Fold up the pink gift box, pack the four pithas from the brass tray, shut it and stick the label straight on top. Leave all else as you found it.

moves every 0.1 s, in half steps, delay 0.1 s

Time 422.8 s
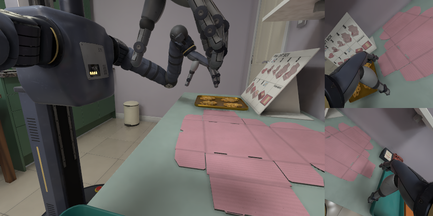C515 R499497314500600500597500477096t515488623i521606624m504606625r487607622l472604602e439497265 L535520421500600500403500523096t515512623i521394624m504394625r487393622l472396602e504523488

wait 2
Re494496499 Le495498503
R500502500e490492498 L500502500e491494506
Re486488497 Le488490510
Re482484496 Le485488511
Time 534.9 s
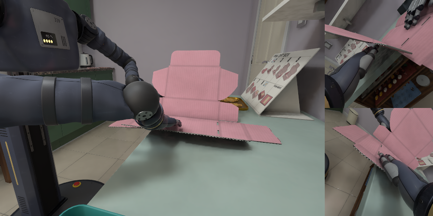C515 R491559360507598518527481594030t555604574i527643597m505654601r482645597l460622585e414507295 L500553431548587491423547543030t556396574i527357597m504346602r483355597l460377585e440502522

Rt498501500 L503488476515506497500
Rt498501500m499473521 L501486474519504498500t501500500
Rt498500500 L497486473521502498500
L495488473521498498500
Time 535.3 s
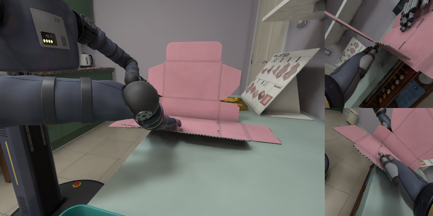C515 R491559360507598518527481594028t554605574i527643597m504654601r482645597l460622585e414507295 L500551427550587499425544550029t555396574i527357597m504346602r483355597l460377585e444504518

Rt499500500r500500499 L492490472523494499500t502501500
Ri500498503 L489492473525492499500
Rm500472522r501500500 L489498473525492499500
Rt499500501i500498502 L493502476522494501500e527520446
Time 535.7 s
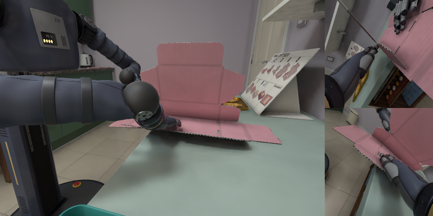C515 R491559360507598518527481594028t552605574i527643597m504654601r482645597l460622585e414507295 L498548422551585515424536554029t553396575i527357597m504346602r483355597l460377585e449509509

Ri500498502r500500501 L494504478520494500500t504501499
L495506483516494499500
L499506487512496500500
L502506492
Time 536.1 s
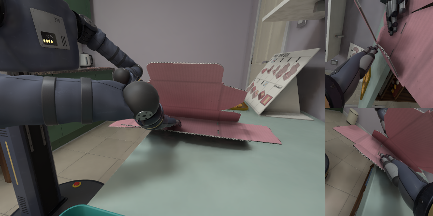C515 R491559360507598518527481594029t551605575i527643597m504654601r482646597l460622585e414507295 L496547418551581529422529555029t552395575i527357597m504346602r483355597l460377585e453513499

Rr500500499 L503506496504500501500t507502499
L503506496
Rt500500499r500499500 Lt508502499
Ri500499502m500473522 Lt509503499
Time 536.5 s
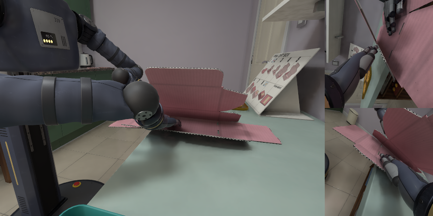C515 R491559360507598518527481594028t551605575i527643597m504654601r482645597l460622585e414507295 L495547418551580532421528555029t552395574i527357597m504346602r483355597l460377585e454514497

Rr500500501 Lt508502499
Lt510503499
Rt502500500 Lt509503499
Rt501500500i499495505 Lt510504499
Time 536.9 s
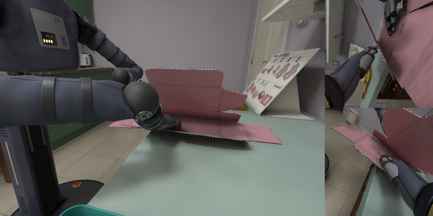C515 R491559360507598518527481594029t551605574i527644597m504654601r482646597l460622585e414507295 L495547418551580532421528555029t552395575i527357597m504346602r483355597l460377585e454514497

Rr500499501 Lt509503499
Rt499500500i499496504
Ri500499500m499473522 Lt509503499
Rr500500499 Lt510504499
